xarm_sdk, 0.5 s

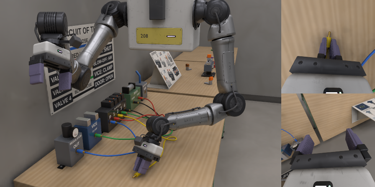R 636 -133 392, 44 20 -87, 90 -9 43, 94. L 435 41 21, 55 -21 -81, -35 -94 0, 12. Base. Camera 1179 352 585, -88 -36 -32, -37 93 -2
right.set_servo_cartesian([636.2, -132.7, 392.1, 153.6, -12.7, 90.2])
right.set_gripper_position(850)
left.set_servo_cartesian([435.2, 41.0, 20.9, 180.0, -36.3, -20.5])
left.set_gripper_position(113)
base.move(0.0, 0.0, 0.0)

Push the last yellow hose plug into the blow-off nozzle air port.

right.set_servo_cartesian([636.2, -133.0, 392.5, 153.6, -12.7, 90.1])
left.set_servo_cartesian([424.4, 39.1, 80.8, 180.0, -36.3, -21.0])
left.set_gripper_position(0)
